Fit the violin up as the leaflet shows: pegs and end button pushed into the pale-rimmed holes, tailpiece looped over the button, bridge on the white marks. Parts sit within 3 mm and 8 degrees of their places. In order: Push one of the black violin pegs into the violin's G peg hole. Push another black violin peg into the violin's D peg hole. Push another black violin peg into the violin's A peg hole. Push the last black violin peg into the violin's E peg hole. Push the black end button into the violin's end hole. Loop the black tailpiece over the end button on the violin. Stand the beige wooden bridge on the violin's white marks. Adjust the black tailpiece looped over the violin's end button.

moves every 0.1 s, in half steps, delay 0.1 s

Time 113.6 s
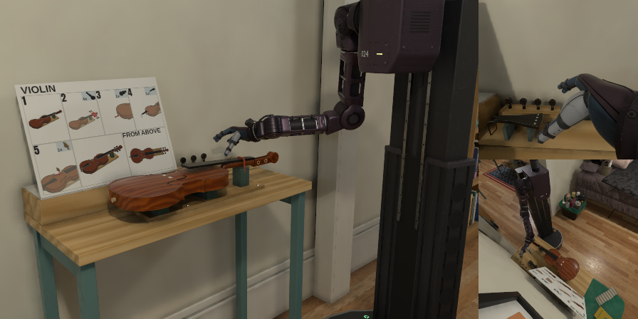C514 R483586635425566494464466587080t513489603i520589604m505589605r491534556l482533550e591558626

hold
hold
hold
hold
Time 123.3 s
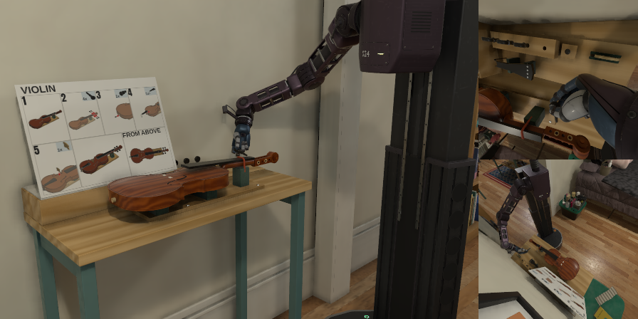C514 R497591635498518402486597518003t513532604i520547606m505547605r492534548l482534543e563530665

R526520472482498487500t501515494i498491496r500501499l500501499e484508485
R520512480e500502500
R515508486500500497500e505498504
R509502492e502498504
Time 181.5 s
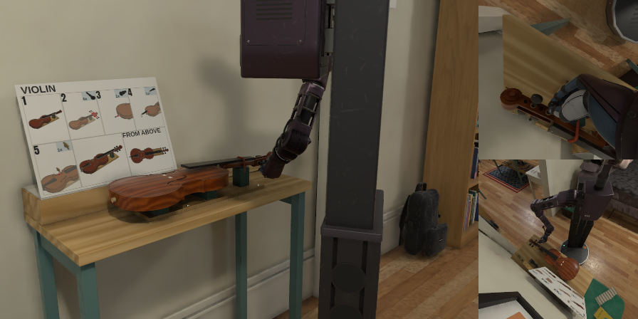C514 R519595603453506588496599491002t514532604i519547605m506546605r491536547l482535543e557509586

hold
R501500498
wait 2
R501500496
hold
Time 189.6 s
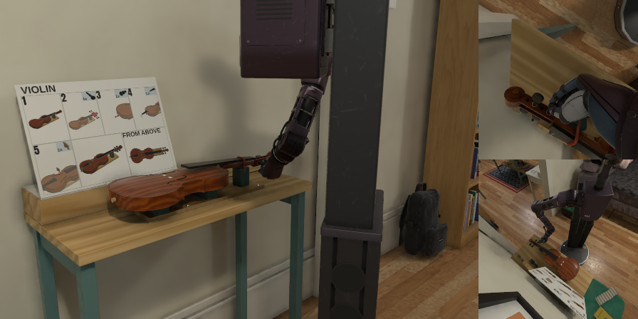C514 R519595603455503589503600497002t513531603i520545605m506546605r492535547l482535543e557512585

R502498494t502518492i497491496m499490494
R504498491t500499500i500499500m500499500r500499501l500500501
R512492481t500498500i500502500m500502500
R517484470t500496500i501504500m499504500
R518464469499504504500t500490500i500511499m499511499r500500502l500500501
R511444476497512510500t500491501i500512500m500512499r500498502
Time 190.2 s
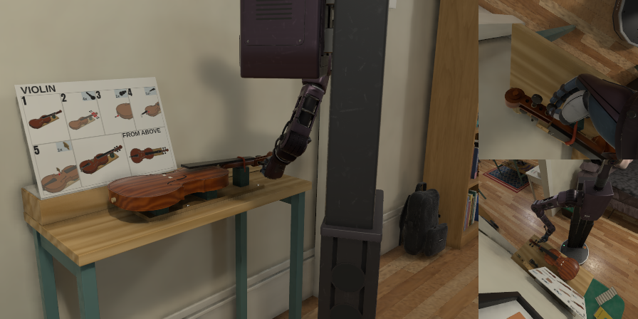C514 R521594600455504589503600497007t513529603i521548605m506550606r492534548l481535543e558511585

R499430492495526524500i499509500m499509499r500499504l501498503
R485428506491538536500m499503500l500499503e498454519
R476432519488548546500l501498503e514460508
R470440527487552550500r500500502l501499502e521472498
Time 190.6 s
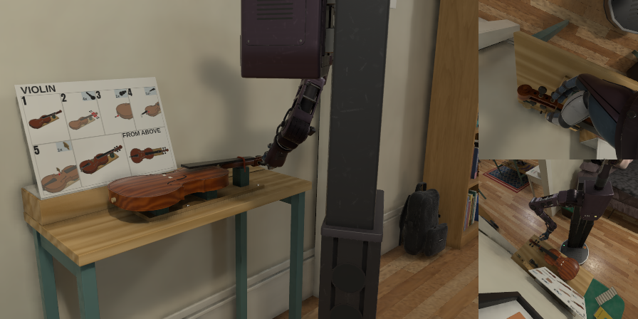C514 R522581599471502596485599493027t512520604i520559605m505560605r492533552l482533546e558502588

R464452535488556553500m500499500l501499502e517484498
R459466542488556553500r500500502
R451478548488556553500l500500501
R448484553488556553500r500500501l500500501
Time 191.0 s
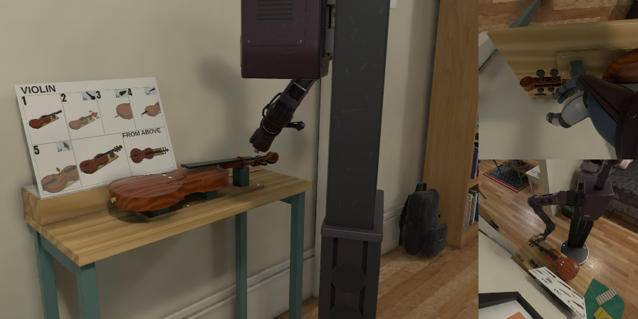C514 R516573606506507600451587497027t513520604i520559605m505559605r492533554l482532549e560500588

R448486556486554552500r500500501
R450486557486554552500
R450486557486554552500
R451488556488556553500r500501501
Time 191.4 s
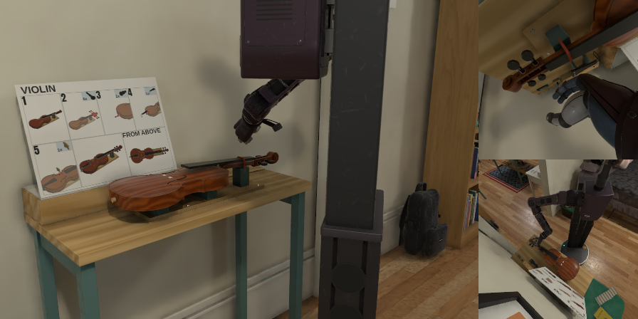C514 R509571615533521592428569510026t513520604i520559605m505559605r492533555l482532549e559502588

R454490555486556555500
R458494553486554555500
R462500551486554552500
R465508546486554552500
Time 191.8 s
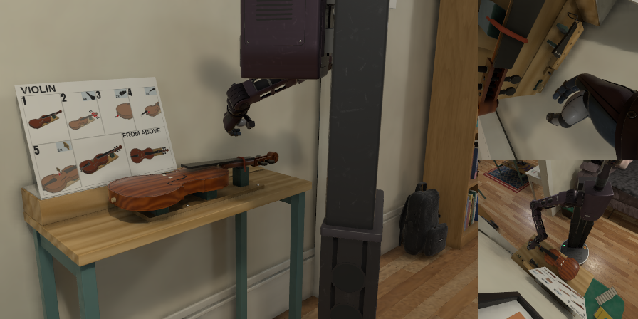C514 R501570625552544573416543534026t513520604i520559605m505559605r492534556l482532549e557510586

R466512545486554552500
R468514543488554553500
R469512544488554553500
R472514544488556553500
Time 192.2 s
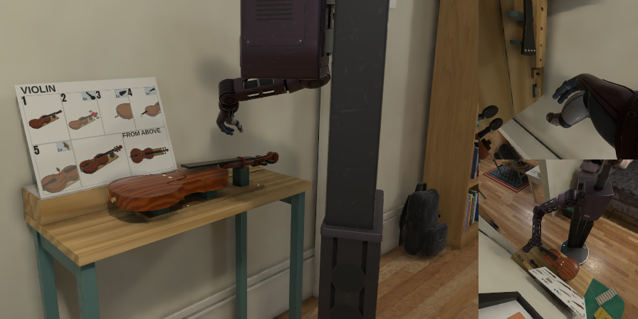C514 R494573634554571544425517564026t513520604i520559605m505559605r492534556l482532549e549523581

R472514544488554553500
R473518542488554553500
R474526541488552549500
R478538539489548544500
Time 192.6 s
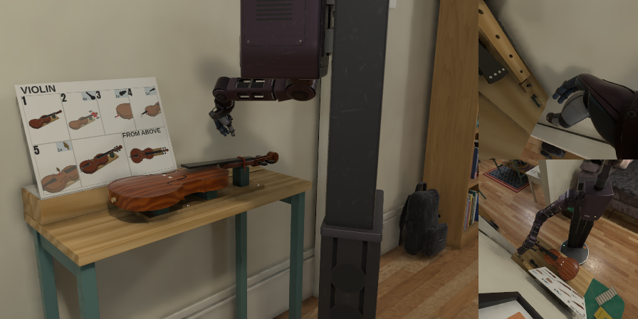C514 R489577641540589522446503584026t513520604i520559605m505559605r492534556l482532549e543529579

R479552534492542541500
R482564534491538538500
R483568530492536534500
R484566528494534531500
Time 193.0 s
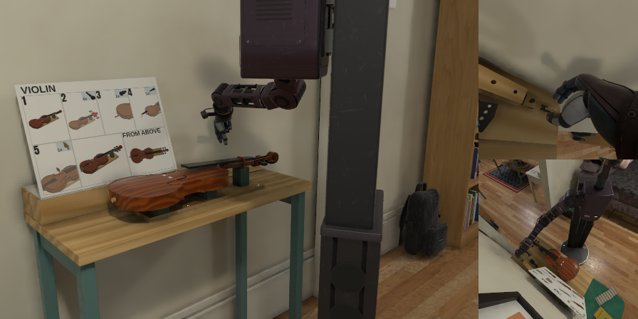C514 R484586648518598506473499596026t513520604i520559605m505559605r492534556l482532549e532534576

R487552520496526525500
R493534512498516516500
R498516506500508507500
hold
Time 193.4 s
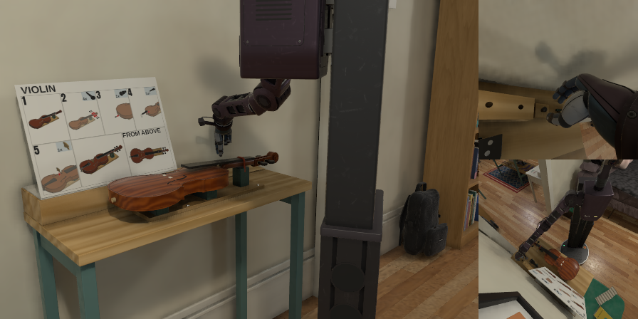C514 R481597652501600499491501600026t513520604i520559605m505559605r492534556l482532549e521534576

hold
hold
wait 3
R502496497
hold
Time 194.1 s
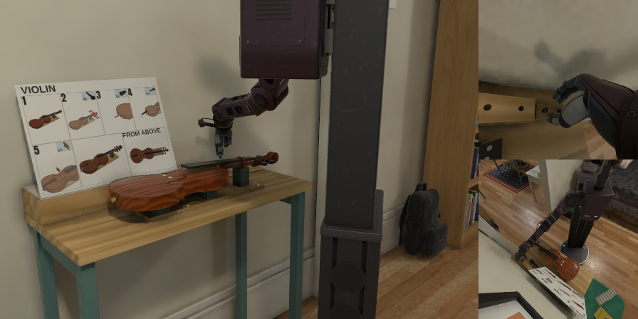C514 R481598652501600500492500600026t513520604i520559605m505559605r492534556l482532549e520534576

hold
hold
R501510498
R500522500502500501500
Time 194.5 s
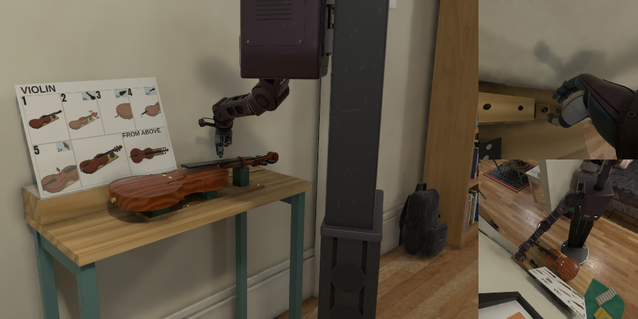C514 R481598652501600500492500600026t513520604i520559605m505559605r492534556l482532549e521534576

R498534499
R498538499
R501532498
R501522498
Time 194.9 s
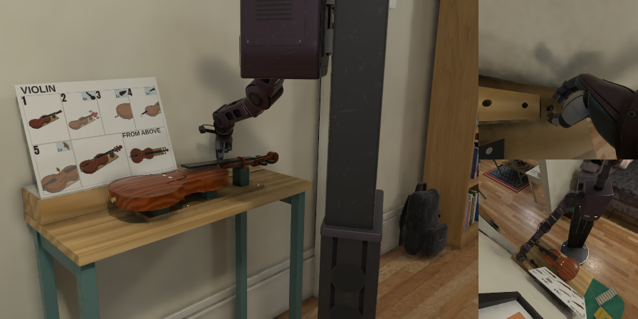C514 R481604653500600500492500600026t513520604i520559605m505559605r492534556l482532549e516533576

R501510496
hold
hold
hold
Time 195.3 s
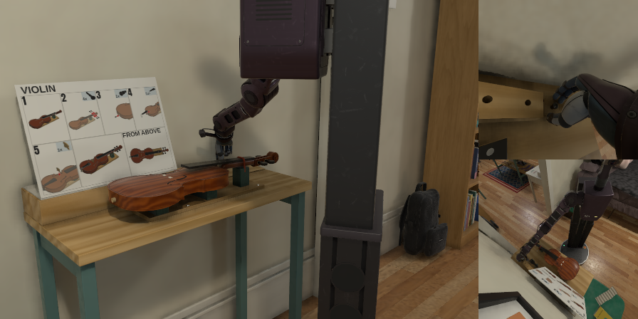C514 R481606653500600500492500600026t513520604i520559605m505559605r492534556l482532549e513532577

Rt500505500i500496500m500496500
hold
Ri500496500m500496500
Rt500504500i500496500m500496500
Rt500503500i500496500m500496500
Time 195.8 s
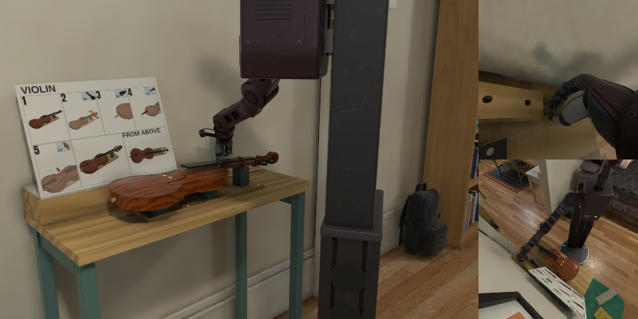C514 R481607653500600500492500600018t513524604i520555605m505555605r492534556l482532549e513532576

Rt500504500i500496500m500496500
Rt500504500i500495500m500496500
Rt500504500i500495500m500496500
Rt500504500i500495500m500495500
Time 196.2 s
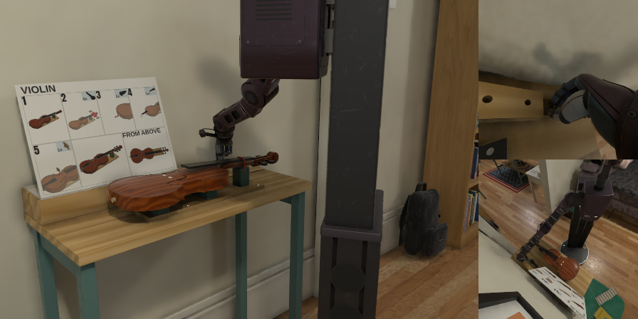C514 R481607653500600500492500600010t513528604i520551605m505551605r492534556l482532549e513532577

Rt500504500i500495500m500495500
Rt500505500i500495500m500495500
Rt500501500i500499500
Rt500506498i499497499m500498499r500500499l500501500
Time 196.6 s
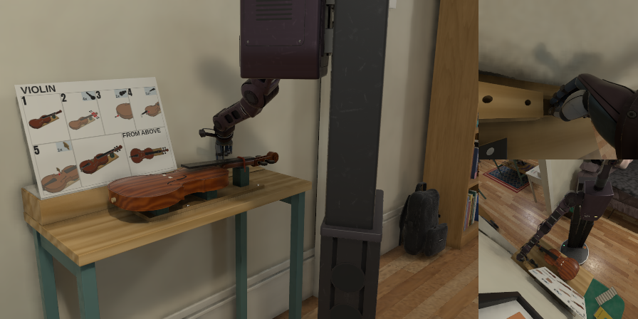C514 R481606653500600500492500600003t513531605i520546606m505546606r492534556l482532549e513532577

Rt501510496i498495498m500497497r500500497l500501499
Rt501513495i498494497m500496497l501500498
R498498499t501511496l501500498
Rt501511496i499493497m499494497r499500498l501500498e482498494
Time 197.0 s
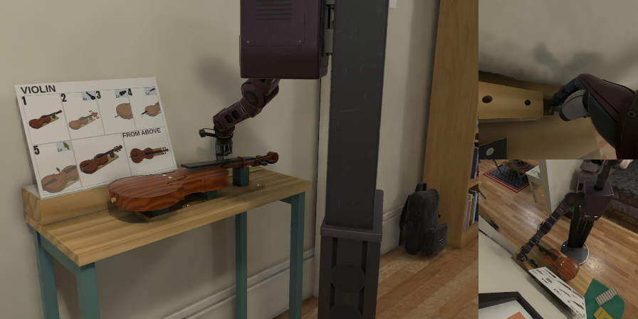C514 R481606653500600500492500600001t513532604i520546606m505546605r492534553l482533549e513532577

Rr499500498l500500498e477502490
R501498496r500500498l500500498e478506486
Re480504490
Rt501511496r500500498l500500498e479502492
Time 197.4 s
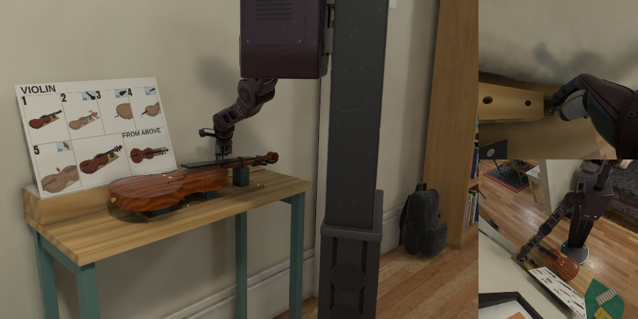C514 R481606653500600500492500600000t513533604i520545605m504545605r492534551l482533546e510533575

Re478500493
R501498498500502500500e478498493
Ri498495498r500501498l500501499e476496495
Re477494498
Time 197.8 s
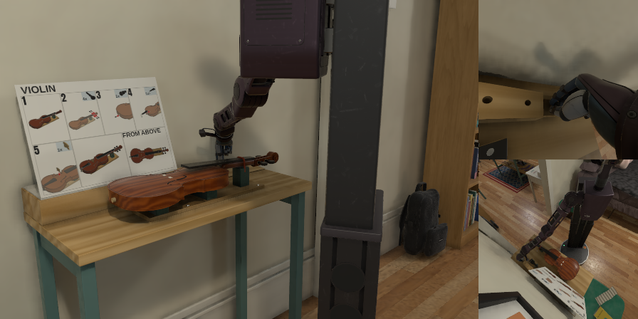C514 R481606653500600500492500600000t513533604i520545605m504545605r492534549l482533544e506533573

Re477490498
Re478488499
Re480488500
R502498497e482486501
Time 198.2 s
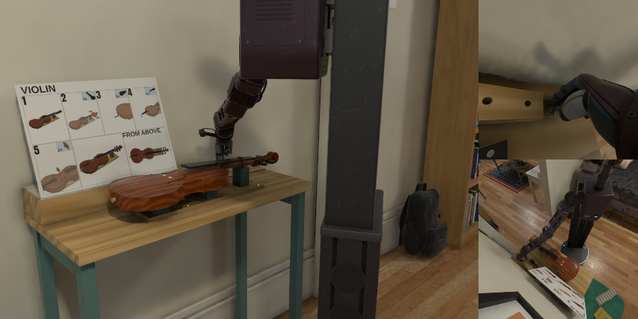C514 R481606653500600500493500600000t513533604i520545605m504545604r492535548l482534544e502532572

Re482486504
hold
R501494496e488492499
R501488496
